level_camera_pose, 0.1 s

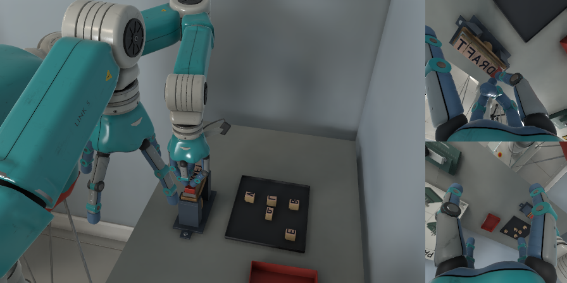R -117 380 435, 0 100 0, 44 0 90, 126, tips 0 -73 123, 72 0 123, 0 72 123, -72 0 123. L -46 580 665, 0 100 0, 97 0 -23, 1, tips 0 7 123, 99 0 106, 0 -7 124, 17 0 87. Camera 704, 0 58 81, 100 0 0
R471595359500600500544500590126t500500500i500500500m500500500r500500500 L488645416500600500597500477001t500500500i500500500m500500500r500500500

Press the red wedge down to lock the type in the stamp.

L488645416500600500597500477000t500498498i499500499m500501500
